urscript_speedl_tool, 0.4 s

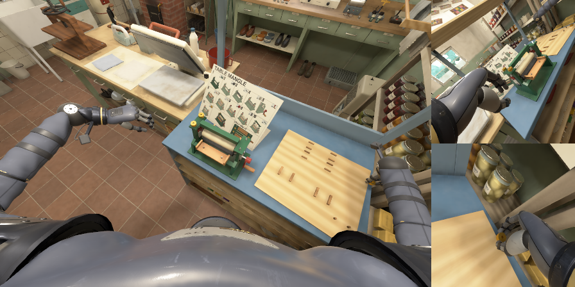R 706 683 216, 1 100 0, 100 -1 -4, 18, tips 15 31 124, 23 63 125, 6 65 125, -10 41 59, -22 41 54. L -275 496 379, 41 90 15, -84 43 -32, 20, tips 15 -30 125, 24 -64 126, 7 -64 126, -10 -40 66, -22 -39 59. Base. Camera 747, 0 85 52, 100 0 0

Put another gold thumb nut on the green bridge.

speedl(in_tool([0.001, -0.002, -0.005, 0.00, 0.00, -0.01]), a=5) # right
rq_move(248) # right
set_thumb([0.000, 0.003, -0.001]) # right
set_index([0.002, -0.003, 0.000]) # right
set_middle([0.000, -0.003, -0.002]) # right
set_ring([0.000, 0.002, -0.006]) # right
set_little([-0.001, 0.003, -0.006]) # right
speedl(in_tool([0.000, 0.000, 0.000, 0.00, 0.00, 0.00]), a=5) # left
rq_move(202) # left
set_thumb([0.000, 0.000, 0.000]) # left
set_index([0.000, 0.000, 0.000]) # left
set_middle([0.000, 0.000, 0.000]) # left
set_ring([0.000, 0.000, 0.000]) # left
set_little([0.000, 0.000, 0.000]) # left
set_base([0.000, 0.000, 0.000])
